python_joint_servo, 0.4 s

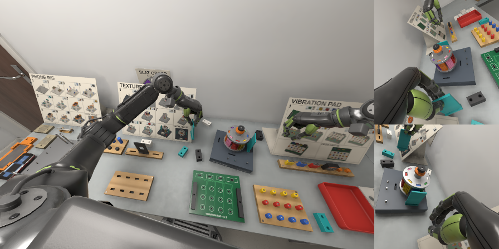R joints 77 67 -75 88 110 -64 -36, 502 -320 194, -7 6 -100, 61 80 0, 9, tips 16 35 125, 23 59 126, 6 58 125, -10 40 66, -21 39 60. L joints 54 34 -43 98 81 -80 -15, 479 85 187, -11 -10 -99, -40 91 -4, 0, tips 15 -37 124, 24 -52 126, 6 -53 125, -10 -42 56, -22 -42 51. Torso joints 444. Base. Camera 99 18 611, 64 16 -75, 25 -97 0
right.servo_j([1.340, 1.170, -1.305, 1.532, 1.921, -1.125, -0.633])
right.gripper.move(0.009)
right.move_thumb(0.016, 0.035, 0.125)
right.move_index(0.023, 0.059, 0.126)
right.move_middle(0.006, 0.058, 0.125)
right.move_ring(-0.010, 0.040, 0.066)
right.move_little(-0.021, 0.039, 0.060)
left.servo_j([0.949, 0.592, -0.755, 1.712, 1.420, -1.401, -0.270])
left.gripper.move(0.000)
left.move_thumb(0.015, -0.037, 0.124)
left.move_index(0.024, -0.052, 0.126)
left.move_middle(0.006, -0.053, 0.125)
left.move_ring(-0.010, -0.042, 0.056)
left.move_little(-0.022, -0.042, 0.051)
torso.move(0.444)
base.move(0.000, 0.000, 0.000)

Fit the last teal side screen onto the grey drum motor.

right.servo_j([1.340, 1.171, -1.304, 1.535, 1.921, -1.124, -0.632])
right.move_thumb(0.015, 0.035, 0.125)
right.move_index(0.023, 0.058, 0.126)
left.servo_j([1.072, 0.339, -0.839, 1.404, 1.454, -1.448, -0.516])
left.move_thumb(0.017, -0.051, 0.119)
left.move_index(0.021, -0.043, 0.123)
left.move_middle(0.005, -0.048, 0.122)
left.move_ring(-0.011, -0.043, 0.056)
